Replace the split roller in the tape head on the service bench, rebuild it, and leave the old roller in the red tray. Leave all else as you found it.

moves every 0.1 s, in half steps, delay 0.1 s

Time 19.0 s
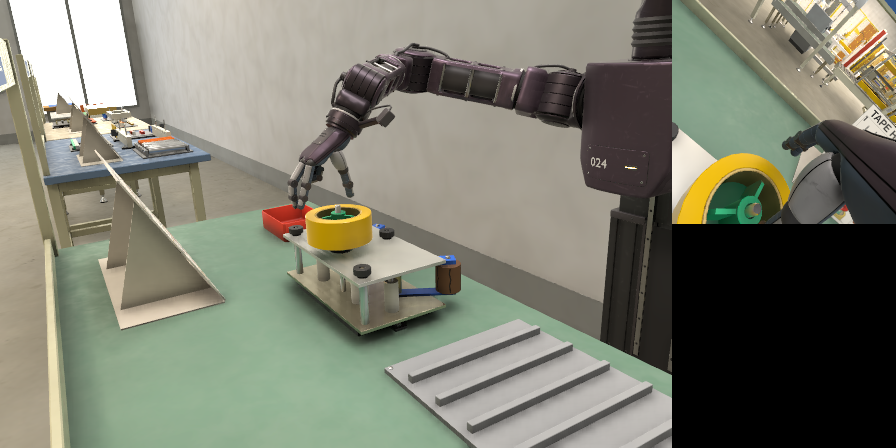C517 R490556479500600500412500452080t513490603i520588605m505590605r491534555l482533550e538509552

hold
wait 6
R502510499500502500500
R502524499
R502534499500502500500
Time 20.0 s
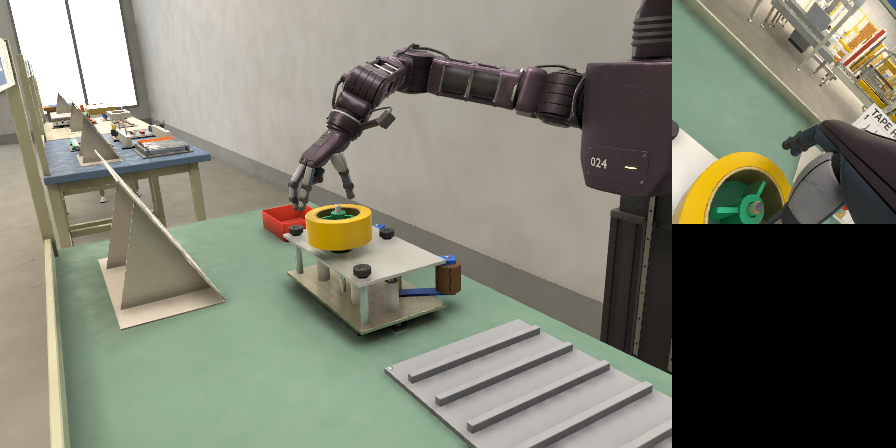C517 R490559479500600500412500453080t513490603i520588605m505590605r491534555l482533550e538510552

R502536499500502500500
R503532501
R504526499
R504514499
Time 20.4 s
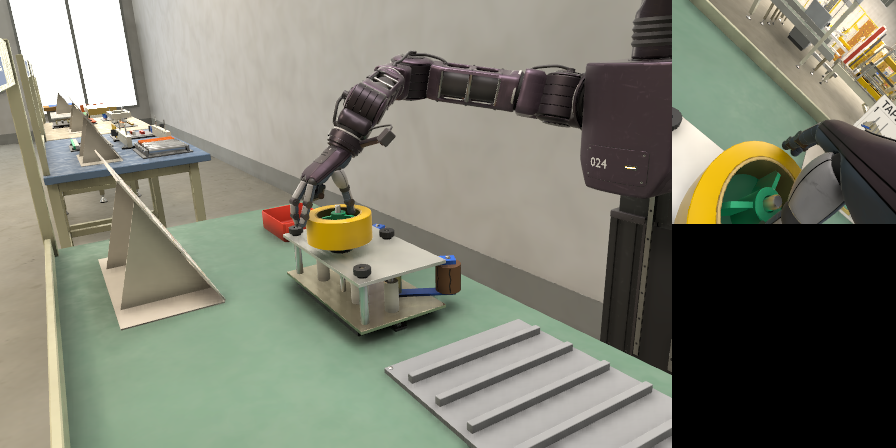C517 R490565479500600500411500454080t513490603i520588605m505590605r491534555l482533550e537513552

hold
hold
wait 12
R502500499t500503501i500498500m500498500
R502502499t500510502i500495501m500495500
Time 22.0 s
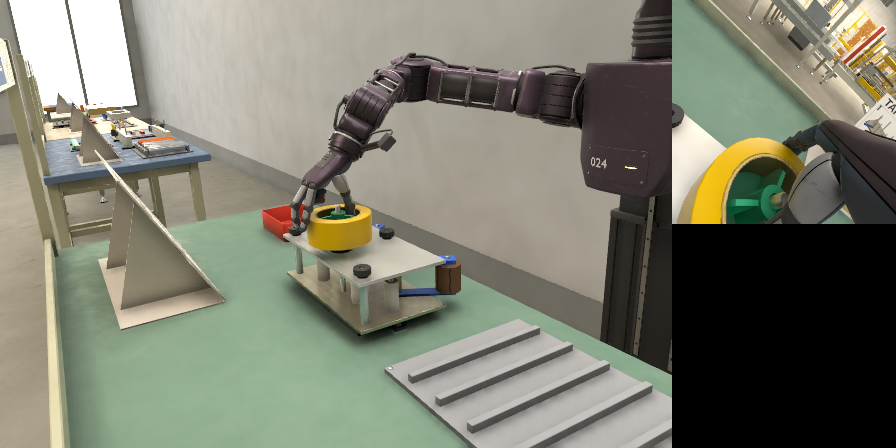C517 R490566479500600500411500454080t513490603i520587605m505589605r491534555l482533550e537513552

Ri500496500
Ri500503499m500496500
Rt500499500m500495500
hold
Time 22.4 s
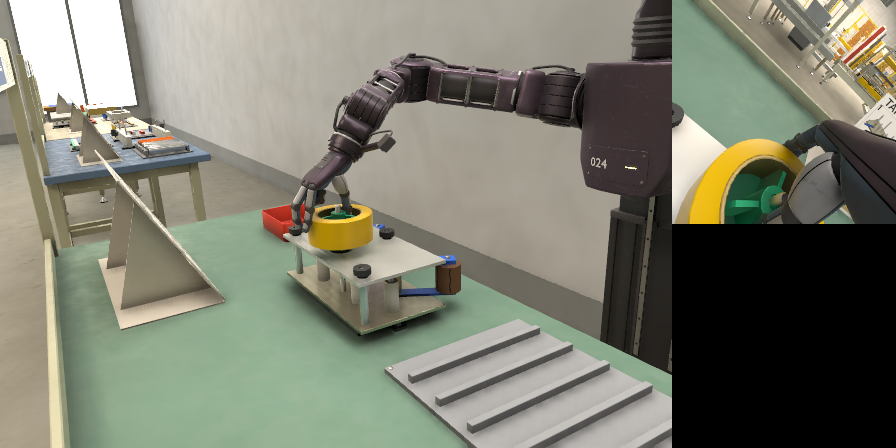C517 R490566479500600500411500454073t513497605i520584606m505583605r491534555l482533550e537513552

Rm500495500
Rm500495500
Rm500495500
Rm500495500
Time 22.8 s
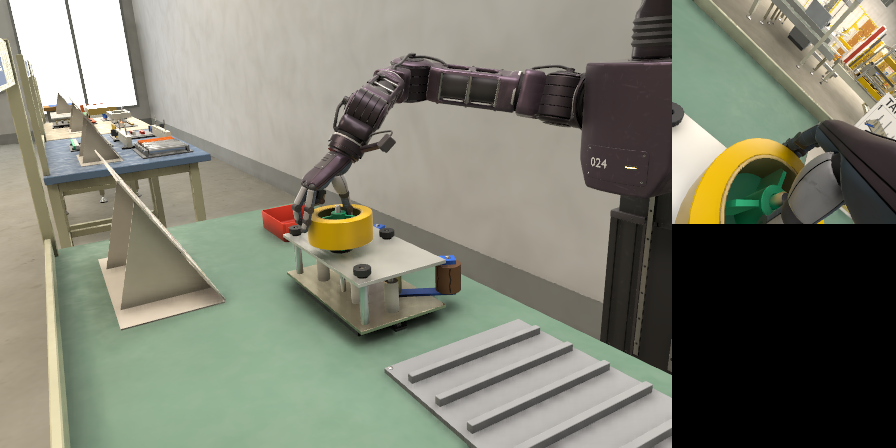C517 R490566479500600500411500454073t513496605i520585606m505577605r491534555l482533550e537513552

Rm500495500
Rt500505501i500501500m500498500
Rt500524501i500491502m500490499r500500499l500500498
Rt502544496i499480503m500480496r500500497
R502494499t504556486i498472502m499471492
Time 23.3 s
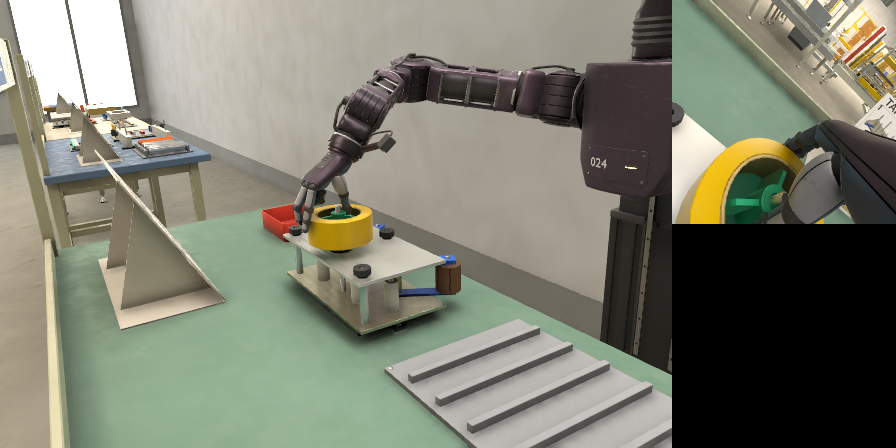C517 R490566479500600500411500454064t513501605i520580607m505576606r491534554l482533549e537513552

R502486499t504554485i498475501m499470491l501500498
R501472497t504554484i498475500m500469490r500500498
R504458499r500500498l501500498
R504448499t503554484i499477500r500500498l500500498
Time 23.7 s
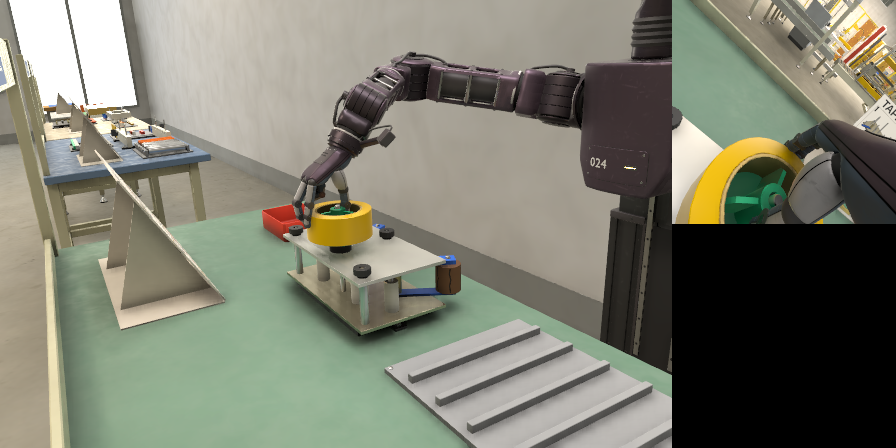C517 R490562479500600500411500454061t514502605i520577607m505575605r492533551l483533547e538512552

R504442499r500500498l500500498
R503440497r500500498l500500498e505472496
R502440499r500501498e507468497
R497440508500502500500l500501498
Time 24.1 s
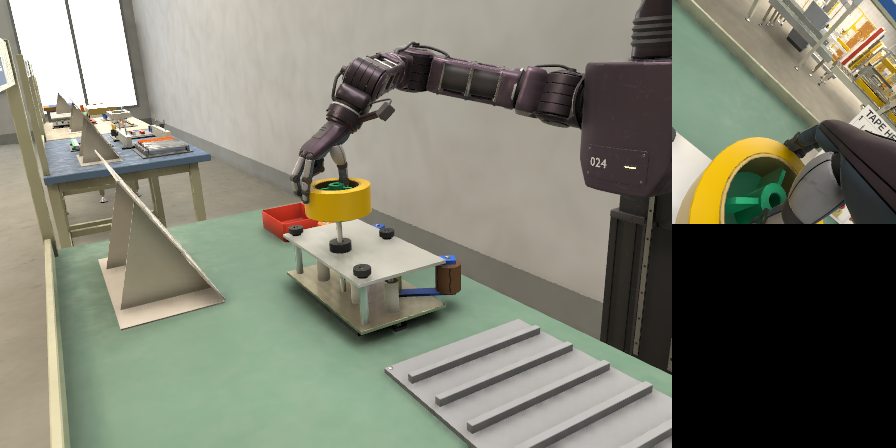C517 R490551479500600500411500454061t514502605i520577607m506575605r492533549l482533544e539506552

R488442520500504500500r500501499
R471466548500506500500r500501499
R452494576500508500500l500501499
R445514590500510500500r500501499
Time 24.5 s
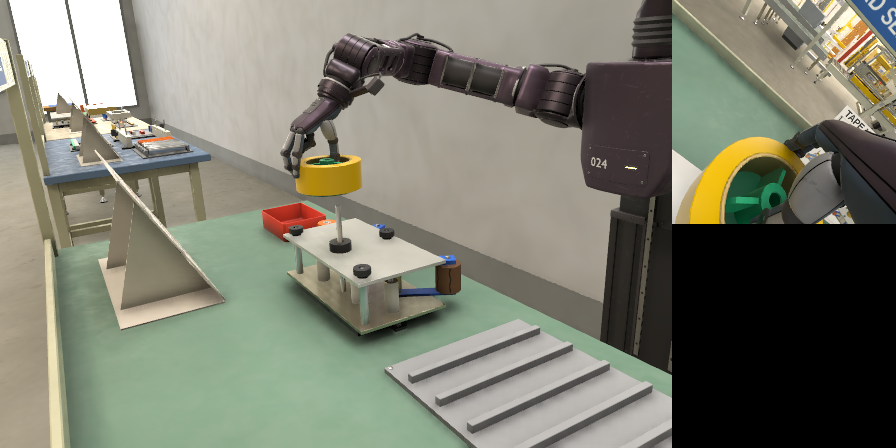C517 R484544488500600500410500457061t514502605i520577607m506575605r492535548l482534543e541506556

R443522591500510500500
R447530585500508500500r500501499e506520528
R448538582500508500500
R449548580500510500500
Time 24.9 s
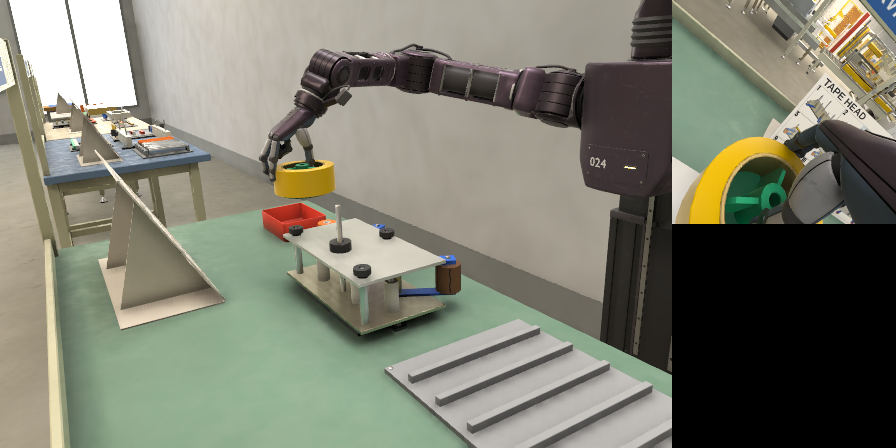C517 R472551507500600499407500463061t514502605i521577607m506575605r492536547l482535542e542511563

R452556576503510501500
R453562574503508501500
R458566568500508500500m499469491
R466576556500510500500
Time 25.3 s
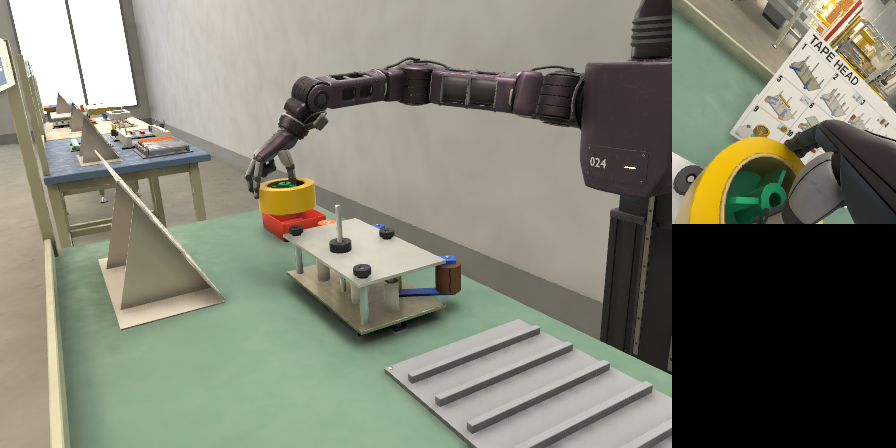C517 R461565523501600500405500469061t514502605i521577607m505575605r492536547l482535542e542518564

R474588542501510502500e492536490
R485598523501510502500e493536488
R497600508500508500500e492536486
R503588501500506500500
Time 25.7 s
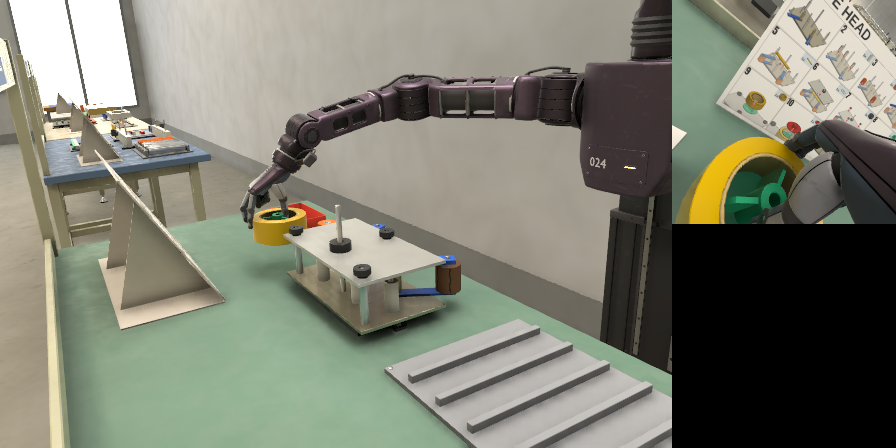C517 R457585529500600500403500476061t514502605i520578607m505575605r492536547l482535542e540526561

R504568499500504500500
R505546496t503554484
R506530498
R504512499
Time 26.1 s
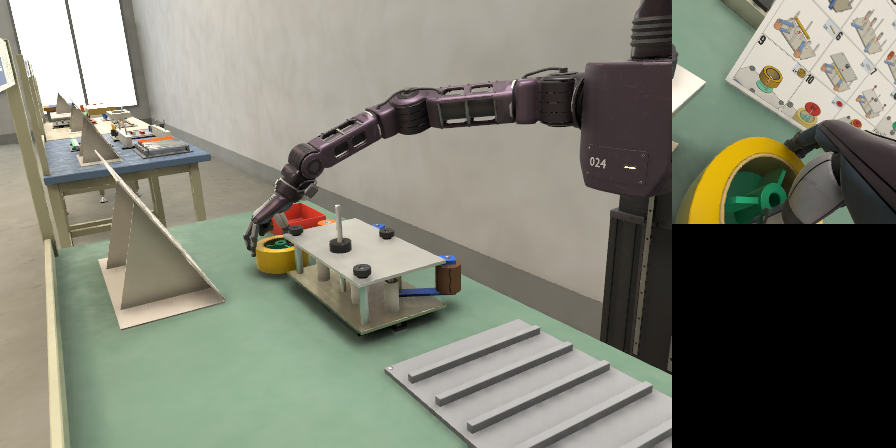C517 R457597529500600500403500477061t514502605i520578607m505575605r492536547l482535542e539531559

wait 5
Rt502551486i498479500m500470492
Rt500526498i499490501m500485498
R504500499t500499500i500501500m500500501
R504498499t500498500i500502500m500502500
R504494499t500496501i500503500m500504500
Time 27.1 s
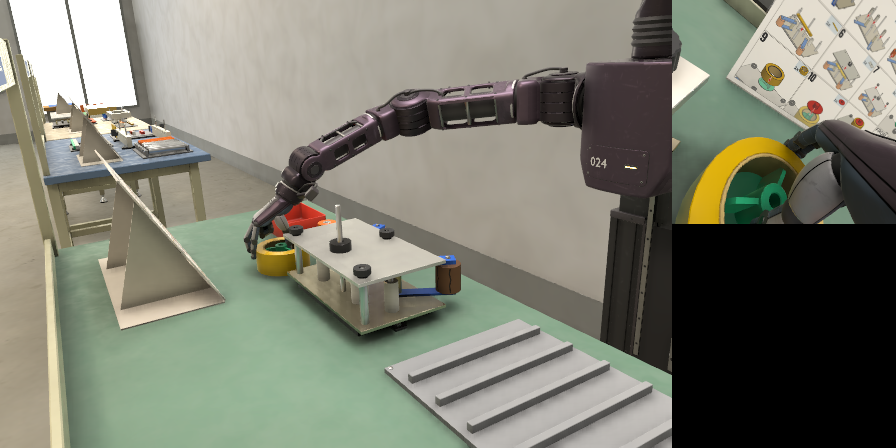C517 R457597529500600500403500477065t513500605i520580607m505576606r492536547l482535542e539532559

R504480499t500492499i500504499m500514499r500500501l500499502
R504466499501496502500t500491498i500505498r500499503l500499503
R507448495501484502500i500507498m500509499r500498506l501498505
R510440492500474500500m501502500l500500503
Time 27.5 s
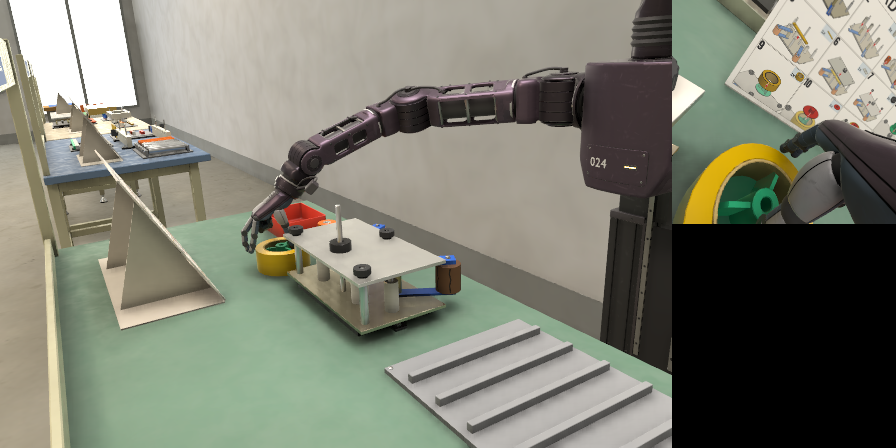C517 R457591529500600500404500473080t513491604i520584606m505590605r492535550l482534545e540529561

R513436484500468500500l500500502
R520440475500464500500r500500503l500500501
R528444466500464500500t499500500l501499503
R533450457499464498500r500500502
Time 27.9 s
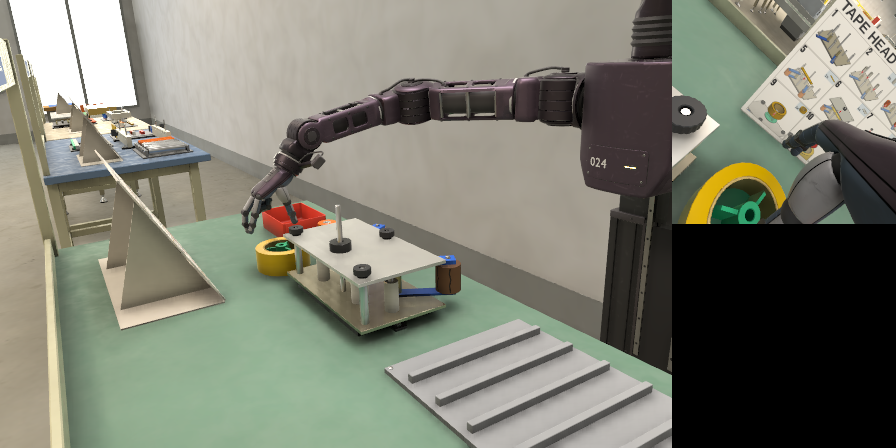C517 R461579524500600500413500450080t513489603i520589604m506590605r492534554l482533548e541526564

R538458449499462498500
R544464442500462500500e503484503
R543468440500466500500
R542472443500468500500
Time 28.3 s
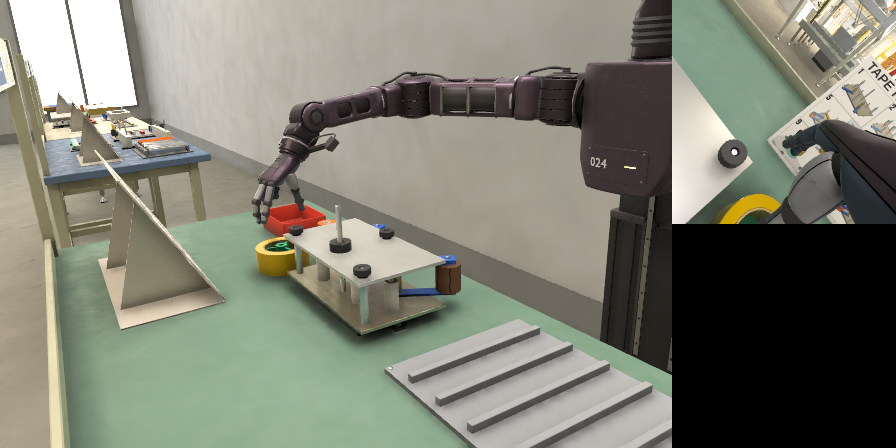C517 R469571513500600500429500429080t512489603i520589604m506590605r492534555l482533550e541523564

R534478455499474498500
R525484469499482498500
R513492484
hold
